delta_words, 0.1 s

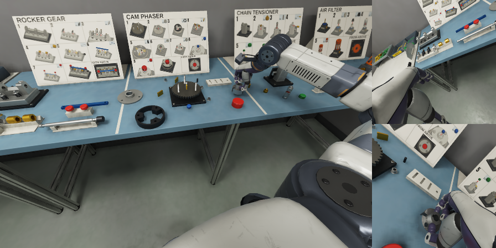R 245 354 579, 0 100 0, -19 0 98, 11, tips 17 28 107, 17 64 108, 6 44 70, -10 40 62, -21 39 56. L -522 219 17, 0 100 0, 51 0 -86, 96, tips 15 12 123, 21 -106 124, 4 -106 125, -13 -107 122, -28 -104 102. Base. Head -31 46. Camera 384, 0 72 70, 100 0 0

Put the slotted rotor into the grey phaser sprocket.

R left 3 up 43 ccw 9 close 11t501512495i503487493m500500497r500500497l500500499 L near 1
